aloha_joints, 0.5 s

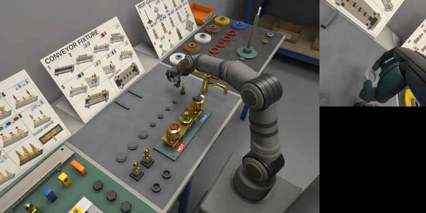R joints 15 14 -8 97 8 31 -8, 535 -177 53, 2 0 -100, 94 -34 2, 14, tips 14 20 91, 15 57 92, 5 37 56. Torso joints 353. Base. Camera 85 541 779, 41 -56 -72, -81 -59 -1
[0.265, 0.243, -0.146, 1.693, 0.132, 0.545, -0.139, 0.17, 0.014, 0.020, 0.091, 0.015, 0.057, 0.092, 0.005, 0.037, 0.056, 0.353, 0.000, 0.000, 0.000]

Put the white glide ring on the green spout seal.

[0.228, -0.057, -0.116, 1.837, 0.120, 0.715, -0.197, 0.13, 0.015, 0.022, 0.089, 0.015, 0.053, 0.090, 0.005, 0.037, 0.056, 0.353, 0.000, 0.000, 0.000]
